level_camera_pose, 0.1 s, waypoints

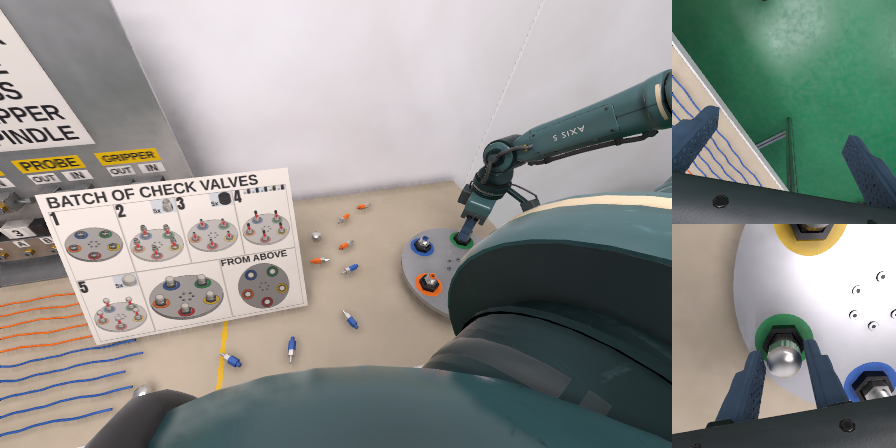R 321 453 436, 0 100 0, -60 0 -80, 35. L -467 266 -149, 0 100 0, -51 0 -86, 110. Base. Head -34 45. Camera 531, 0 70 71, 100 0 0
R580613359500600500440500420035 L383567213500600500449500414110 B500500500 E500500

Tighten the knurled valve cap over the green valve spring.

R580613359500600500446500416035 L383567213500600500448500415110 E504500
